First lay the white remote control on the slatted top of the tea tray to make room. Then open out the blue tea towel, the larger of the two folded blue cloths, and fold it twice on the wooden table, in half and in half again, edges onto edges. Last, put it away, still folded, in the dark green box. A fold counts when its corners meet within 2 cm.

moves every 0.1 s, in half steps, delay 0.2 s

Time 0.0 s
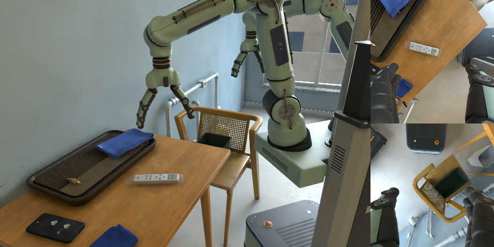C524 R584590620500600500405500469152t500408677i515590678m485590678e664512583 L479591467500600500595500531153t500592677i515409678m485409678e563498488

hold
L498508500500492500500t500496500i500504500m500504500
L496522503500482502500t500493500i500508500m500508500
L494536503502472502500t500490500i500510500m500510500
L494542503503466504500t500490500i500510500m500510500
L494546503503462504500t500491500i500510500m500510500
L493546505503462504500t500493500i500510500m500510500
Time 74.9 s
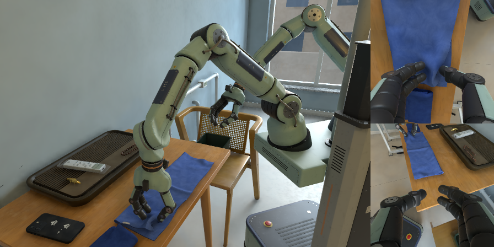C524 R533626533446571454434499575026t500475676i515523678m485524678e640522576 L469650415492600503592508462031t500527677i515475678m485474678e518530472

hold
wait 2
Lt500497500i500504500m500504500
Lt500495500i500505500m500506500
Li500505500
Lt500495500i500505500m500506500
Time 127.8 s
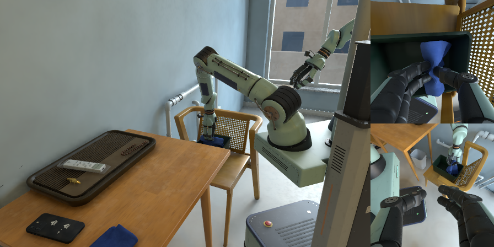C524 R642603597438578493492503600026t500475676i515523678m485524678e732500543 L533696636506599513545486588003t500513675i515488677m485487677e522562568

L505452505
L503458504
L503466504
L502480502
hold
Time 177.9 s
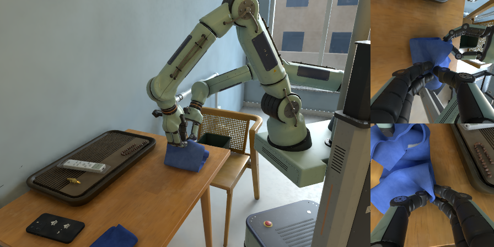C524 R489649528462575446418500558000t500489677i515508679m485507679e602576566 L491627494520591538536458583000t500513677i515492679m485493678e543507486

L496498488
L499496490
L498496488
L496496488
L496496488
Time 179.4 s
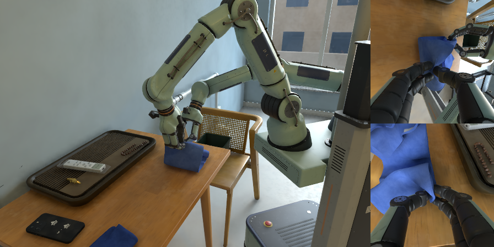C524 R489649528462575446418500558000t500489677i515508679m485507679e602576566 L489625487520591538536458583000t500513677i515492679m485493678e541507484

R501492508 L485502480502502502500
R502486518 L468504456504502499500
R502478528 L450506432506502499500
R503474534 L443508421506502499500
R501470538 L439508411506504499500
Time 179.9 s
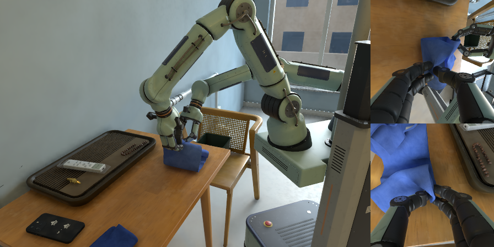C524 R489647530462575446418500558000t500489677i515508679m485507679e603575567 L485626482520590539537456582000t500513677i515492679m485493678e535512481

R501472538 L437510412508504499500e441566441
R502484532 L443518421508502499500e447570441
R502494526 L452528432508502499500
R503506520 L463540451506502499500
R502516516 L470550462506502499500
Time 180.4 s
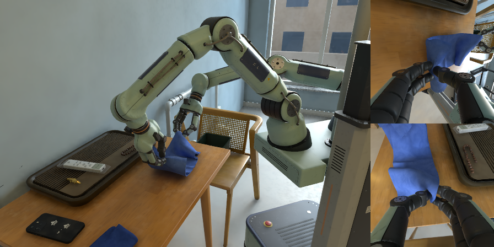C524 R490642539461575446418500558000t500489677i515508679m485507679e604575570 L469629460523587544538450578000t500513677i515492679m485493678e521529467

R502524512 L478556471508502497500
R500526512 L480556472508500497500
R499526510 L483552476506500499500
R501522508 L487542480504500499500
R501512504 L492524489
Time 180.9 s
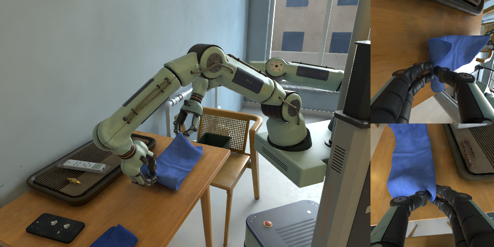C524 R490647543462575446418500558000t500489677i515508679m485507679e603579571 L462642451526583550538444574000t500513677i515492679m485493678e512547458

hold
hold
hold
hold
hold
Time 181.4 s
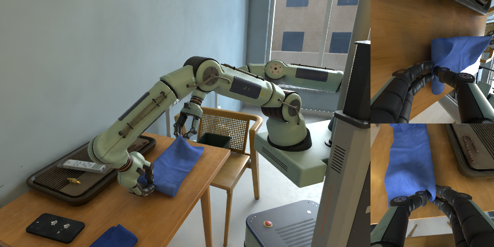C524 R490649544462575446418500558000t500489677i515508679m485507679e603581571 L461647449526582551538443573000t500513677i515492679m485493678e510550456

hold
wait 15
R512500498 L504502497489500506500
R522502495 L507506495478500513500
R525502494 L509504495472500516500
R524504497 L509504493474500514500
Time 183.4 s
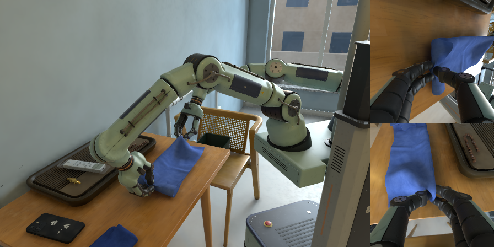C524 R491649543462575446418500558000t500489677i515508679m485507679e604579572 L461647449524585547539448576000t500513677i515492679m485493678e511549457

R514502498 L503504495483500506500
R506500499
hold
hold
L502498502
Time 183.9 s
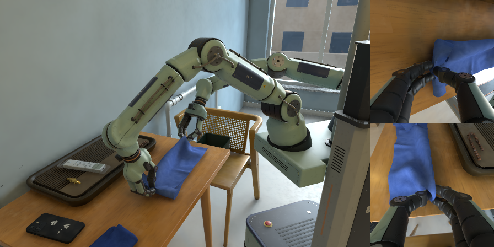C524 R495650542462575446418500558000t500489677i515508679m485507679e607573576 L462649447517593534542462582000t500513677i515492679m485493678e515538464

hold
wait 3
Rt500516492i500489494m500489494 Lt500493496i500505497m500504498
Rt500501496i500502497m500502497 Lt500502498i500495498m500494499
Rt500489499i500513499m500513499 Lt500510499i500487499m500486500
Rt500486500i500514500m500515500 Lt500511500i500486500m500485501
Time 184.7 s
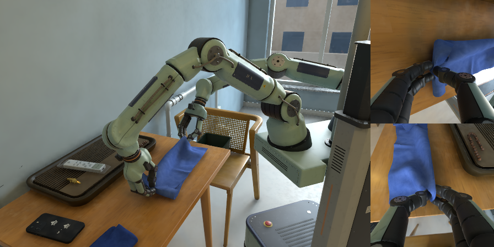C524 R495650542462575446418500558000t500489677i515508679m485507679e607573576 L462648448517593533542462582000t500513677i515492679m485492678e515537464

Rt500487501i500514501m500515501 Lt500509501i500489501m500489501
Rt500494501i500506501m500507501 Li500495500m500495500
Rt500499500i500502500m500502500 Lt500501500m500499500
hold
Rt500501500i500499500
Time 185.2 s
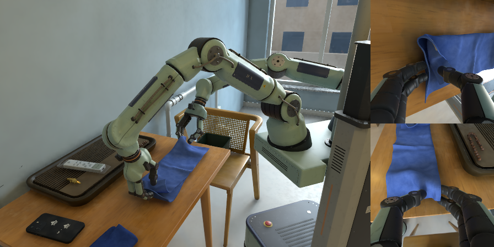C524 R495650542462575446418500558025t500476676i515523678m485523678e607573576 L462648448517593533542462582024t500524676i515477678m485477678e515537464

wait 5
R508482511 L491492479
R513464520 L482484460
R517454522504498499500 L484476454499506504500
R522458511509496495500 L489474463497516508500
R522462501517496492500 L494472475493524511500
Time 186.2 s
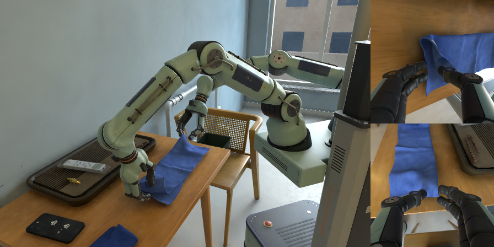C524 R496645545461575446418500558024t500476676i515522678m485523678e608570578 L460646442517593533543463582024t500524676i515477678m485477678e514540463

R523466493523494489500 L498472484492530513500
R522470487522494487500 L501472490492532515500
R522470487522494487500 L503470490492534515500
R522472487525494489500 L505470489492534515500
R522472485525492489500 L505470489492534513500
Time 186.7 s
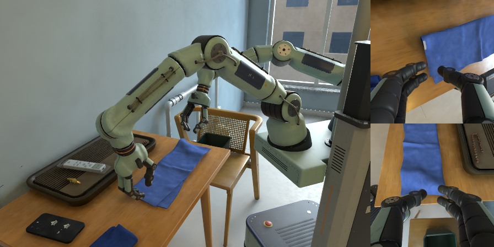C524 R502637545470585457416498554024t500476676i515522678m485523678e610558572 L459639437513596524565473571024t500524676i515477678m485477678e517536463

R522480483522494487500 L505474493492532513500
R520486483520496487500 L508480497493534511500
R518492483517496490500 L508486499493536509500e521476505
R516494486515496490500 L508490499495536507500
R516500486515498490500 L508494501495534507500
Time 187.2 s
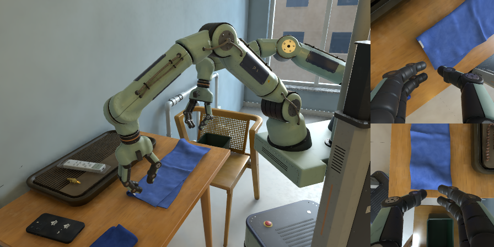C524 R508632541481595473413497549024t500476676i515522678m485523678e609551560 L460633435508599514586486549024t500524676i515477678m485477678e523527466

R516502484515498490500 L508494503495536507500
R518502483513498492500 L510496503495536507500
R518502481513498492500 L510494503495536507500
R518504483515498490500 L510494503493536505500
R516504482515498490500 L510496503493536505500
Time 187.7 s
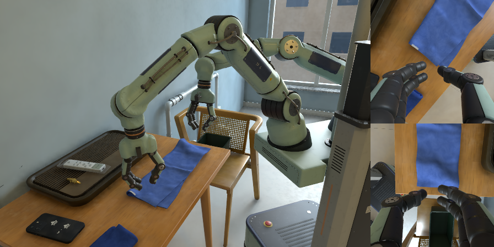C524 R512632537489598485412498547024t500476676i515522678m485523678e608549551 L462632435505600508598494519024t500524676i515477678m485477678e527522468

R516504484513498490500 L511496505495536507500
R516504484513500490500 L510496503495534507500
R514504484511500492500 L510494503495530505500
R511502488509498495500 L508496501496524503500
R507500495506498497500
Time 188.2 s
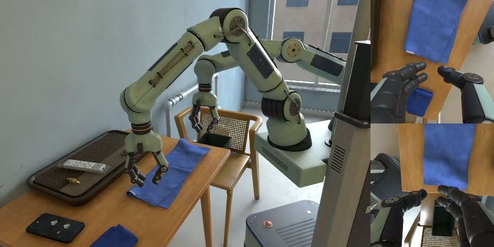C524 R517633533498600496411500546024t500476676i515522678m485523678e606550542 L465631435501600501599499487024t500524676i515477678m485477678e531518471

hold
R500500500 L500500500500500500500
hold
hold
R499508496 L507510505500488502500t500504500i500496500m500496500
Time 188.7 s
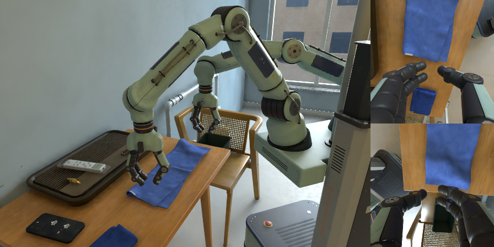C524 R518633532499600500411500545024t500476676i515522678m485523678e606550539 L465630435500600500598500479024t500524676i515477678m485477678e533516472

R499518494 L513522508500478502500t500505500m500495500
R499524492 L517528510501470504500m500496500
R497526492502502502500 L519530509499466504500
R499526490 L520532511499466504500
R499526490 L518532514501466504500
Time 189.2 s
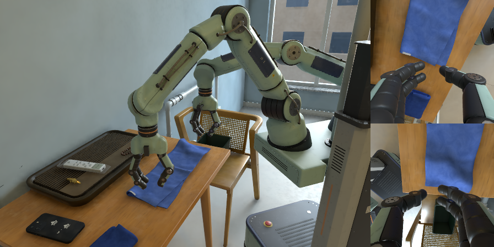C524 R517637531499600500411499546024t500476676i515522678m485523678e605552538 L468636437498600500600502499033t500529676i515473678m485473678e533515473

R497526492500500502500 L520532511501466504500
R497528494 L519532509501468504500
R497532494 L516534510500476502500
R497538494 L509538507500486502500
R499542494 L506540503
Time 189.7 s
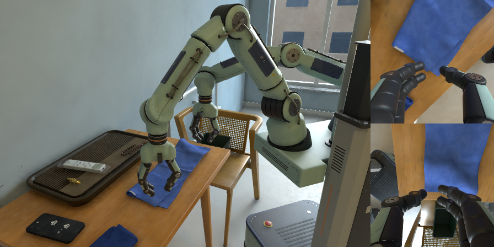C524 R517645529498600501411498546024t500476676i515522678m485523678e604555537 L473645440495600499596505527034t500529676i515473678m485473678e533515474

R499538496 L504538501
R500524498 L502522502
hold
hold
hold
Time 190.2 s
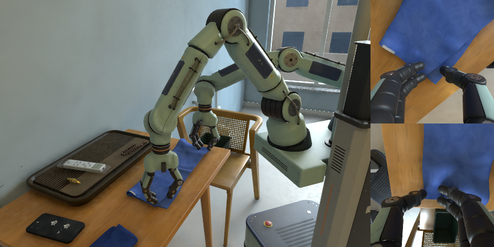C524 R516652528498600501411498546024t500476676i515522678m485523678e602558536 L474652440494600499596506529033t500529676i515473678m485473678e530518472

hold
R500502500 L500502500
hold
R500504502 L500502500
L500502500
hold
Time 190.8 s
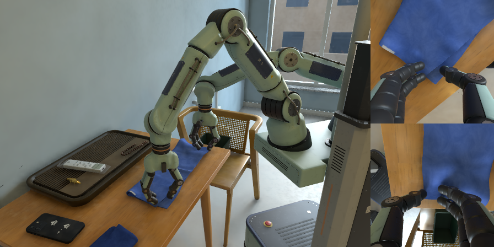C524 R516653528498600501411498546024t500476676i515522678m485523678e602558536 L474652440494600499596506529033t500529676i515473678m485473678e530518472

R500502500 L500502500
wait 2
Rt500501500i500498500m500499500 Lt500502500i500497500m500497500
Rt500505500i500495500m500496500 Lt500506500i500494500m500493500
L500502500t500511500i500490500m500488500
R502502500t500505500i500495500m500496500 Lt500515500i500486500m500485500
Rt500505500i500495500m500496500 Lt500518500i500483500m500482499
Rt500505500i500495500m500496500 L502502500t500519500i500482500m500490500
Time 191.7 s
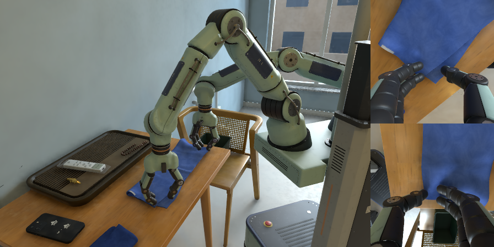C524 R516653528498600501411498546017t500480676i515519678m485520678e602558536 L474652440494600499596506529043t500533676i515469678m485468678e530518472

Rt500505500i500495500m500496500 Lt500515500i500486500m500496500
Rt500505500i500495500m500496500 Lt500510500i500494500m500501501
Rt500505500i500495500m500496500 Lt500497500i500504500m500502500
Rt500505500i500495500m500496500 Lt500487500i500511500m500506500
Rt500505500i500495500m500496500 L500504502t500480499i500515499m500510499
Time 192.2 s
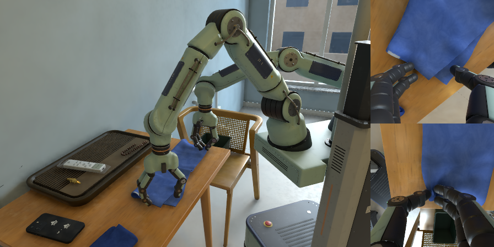C524 R516653528498600501411498546003t500488677i515512678m485514678e602558536 L474652440494600499596506529082t500555676i515448678m485453678e530518472

Rt500505500i500494500m500495500 Lt500482498i500513499m500510499
Rt500506499i500498499m500495500 L500502500t500488499i500510499m500508499
Rt500501499m500495500 Li500507500m500506500
Rm500493500
Rt500503499i500497499m500497499 Lt500499501
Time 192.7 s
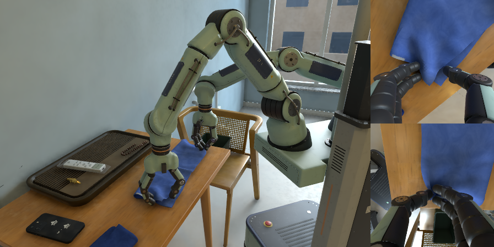C524 R516653528498600501411498546000t500491678i515510679m485511679e603558537 L474653440495600499596505529047t500534675i515465677m485465677e530518472

Rt500509497i500493498m500494497 L498502500
Rt500515494i500490496m500491495 Lt500500501
Rt500518492i500487494m500488494 Lt500501501i500500501
R500502500t500517492
hold
hold
Lm500500501
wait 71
L496498499502500488500
L494492497505498475500
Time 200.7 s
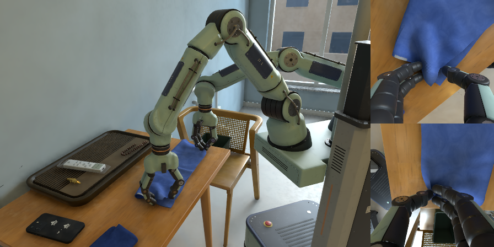C524 R516653528498600501411498546000t500491677i515509678m485509678e602558536 L474653440495600499596506529043t500533676i515468678m485468678e530518472

L494494497505498479500
R500502500
L502498500
hold
hold
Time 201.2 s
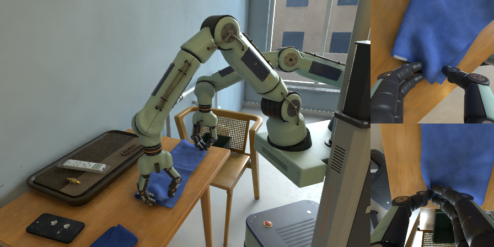C524 R516653528498600501411498546000t500491677i515509678m485509678e602558536 L473652440507600502595493530044t500534676i515468678m485468678e526522471

Lt500497500i500503500m500504500
Lt500496500i500505500m500505500
Lt500496500m500505500
Lt500496500i500505500m500505500
Lt500496500i500505500m500505500
Lt500496500i500505500m500505500
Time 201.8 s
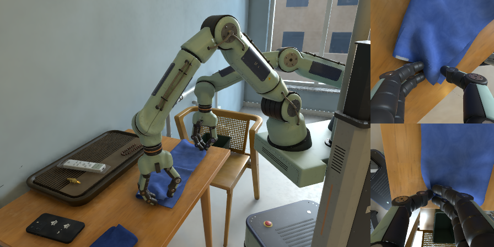C524 R516653528498600501411498546000t500491677i515509678m485509678e602558536 L473651440507600502595493529034t500529676i515472678m485473678e526522471

Lt500496500i500505500m500505500
Lt500496500i500505500m500505500
Lt500496500i500505500m500505500
Lt500496500i500505500m500505500
Lt500496500i500505500m500505500
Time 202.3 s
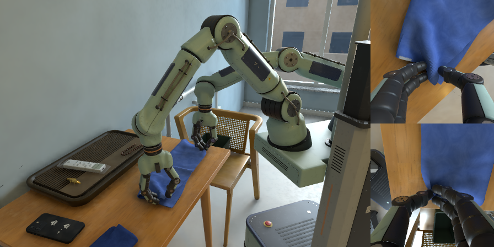C524 R516653528498600501411498546000t500491677i515509678m485509678e602558536 L473651440507600502595493529022t500524676i515479678m485480678e526522471

Lt500496500i500505500m500505500
Lt500496500i500505500m500506500
Lt500496501i500505500m500506500
Lt500496501i500505500m500506500
Lt500495500i500506500m500506500
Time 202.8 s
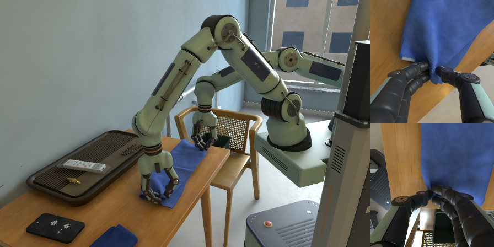C524 R516653528498600501411498546000t500491677i515509678m485509678e602558536 L473651440507600502595493529009t500518676i515486678m485487678e526522471

Lt500494500i500506500m500506500
Lt500493499i500506499m500506499
Lt500493499i500508499m500505499
Lt500494498i500506498m500505498
Lt500488495i500511496m500509496
Lt500482492i500515493m500514494
Lt500482491i500515493m500515493
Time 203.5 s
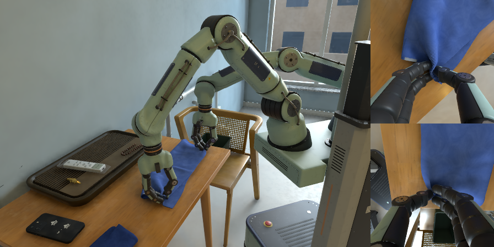C524 R516653528498600501411498546000t500491677i515509678m485509678e602558536 L473651440507600502595493530000t500512677i515491679m485495679e526522471

Lm500514494
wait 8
R500474498495502505500 L500474498504504501500
R502442498489504508500 L499444496506506503500
R502408500482506513500 L499412492511508505500
R504394497478508513500 L501398492515510504500
R505386491476508515500 L502392484515512504500
R512388484474508516500 L509390479517512504500
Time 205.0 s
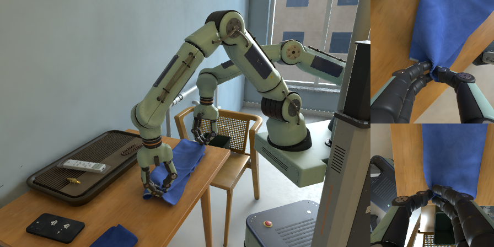C524 R516643527493600494412497548000t500491677i515509678m485509678e606550540 L473641439505600506596494526000t500512677i515491679m485495679e530518472

R521390479474510516500 L518392471517512504500
R525392474474510516500 L524392466517512504500
R528394468476508515500 L527394460517512504500e510494499
R530396468476508515500 L528394458517512504500
R532398467474508516500 L529396460517512504500
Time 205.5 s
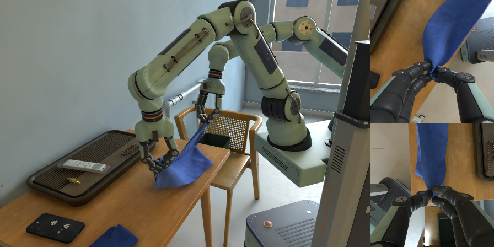C524 R519614522477594474417496556000t500492677i515509678m485509678e621529551 L476614434502598519599495515000t500512677i515491679m485495679e538512473

R534398465474508514500 L532398457517512504500e495510478
R539404462474508514500 L540404452517512504500e489516475
R547414457476508515500 L547416447517512504500e485522468
R556434452480506513500 L562434441514510502500e489524461
R562452451483504510500 L572452438512508500500e492524457
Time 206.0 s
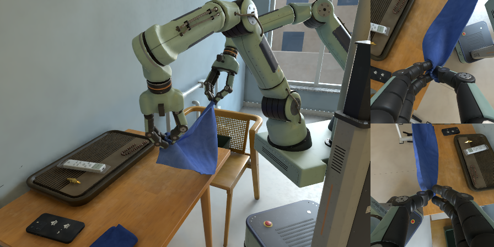C524 R527587513462582457422497563000t500492677i515509678m485509678e640515558 L484587423501595531600498503000t500512677i515491679m485495679e539513470

R555470458487504508500 L563468445508506501500e498520460
R540482470489502506500 L547480459506504501500e500516468
R522492485 L528492480
R506498497498500500500 L511498492502502500500
R500498500
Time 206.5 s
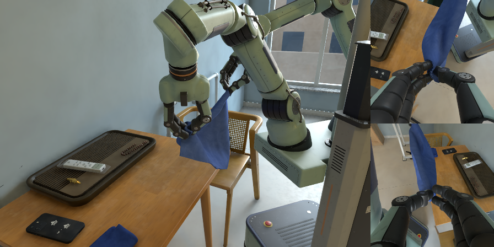C524 R541575501453571449426499567000t500492677i515509678m485509678e657506561 L499574409501592539600501497000t500512677i515492679m485495679e538517462

hold
L500500502
hold
hold
hold
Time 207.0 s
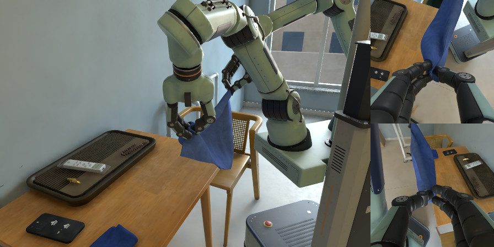C524 R541575501452571448426499567000t500492677i515509678m485509678e658505561 L500574409501592540600501496000t500512677i515492679m485495679e538518461

hold
hold
hold
hold
hold
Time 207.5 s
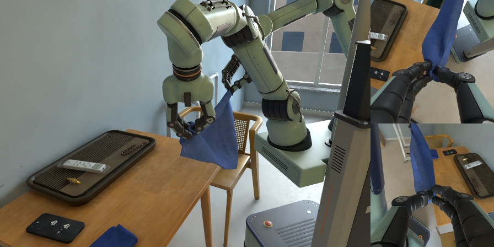C524 R541575501452571448426499567000t500492677i515509678m485509678e658505561 L500574409501592540600500496000t500512677i515492679m485495679e538518461

hold
hold
hold
hold
hold
